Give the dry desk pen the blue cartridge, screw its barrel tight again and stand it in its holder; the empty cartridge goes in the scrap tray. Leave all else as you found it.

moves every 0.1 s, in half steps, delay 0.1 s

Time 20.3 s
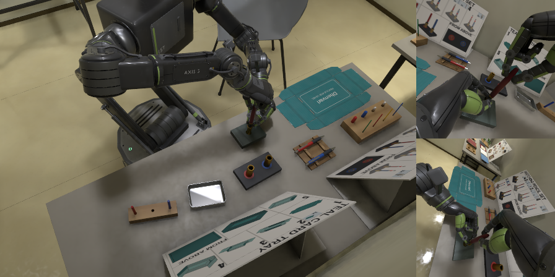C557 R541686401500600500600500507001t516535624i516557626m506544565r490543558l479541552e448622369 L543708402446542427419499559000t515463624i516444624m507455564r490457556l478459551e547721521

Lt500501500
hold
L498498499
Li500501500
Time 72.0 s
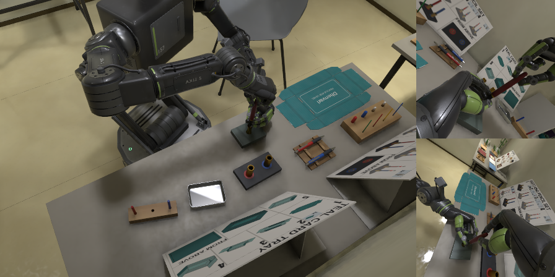C557 R542682401500600500598500522000t518536624i516556625m507545563r490543556l478541551e449630364 L542706401441500419419500559005t514464625i523445625m507445625r490457556l478459551e538728526

Rt499522491i505477489 Li498512495m499514493
R499498502500498500500t499526488i505472485r500501500 Lt503469485m500515492
R498498501500488500500t500528487i506471485e500502500 Lt503468485
R498498501500478500500e502502499
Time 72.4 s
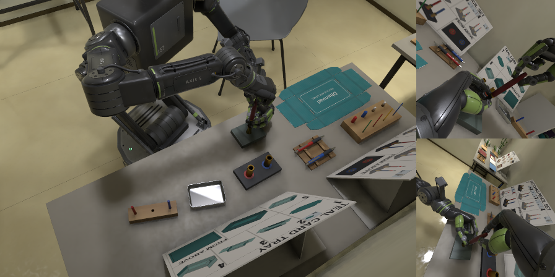C557 R542682401500600500598500522000t517535624i516556625m507546562r490543556l478542551e449630364 L542706401441500419419500559004t513464624i524444625m507444625r490457556l478459551e538728526

R500498500500474500500 Lm495513494
R498500501500474500500t497520492i504478490e506510498
R498500501500484500500t496516494i503482492r500500499
Rt496519493i504479491 Lt504468485m500515492
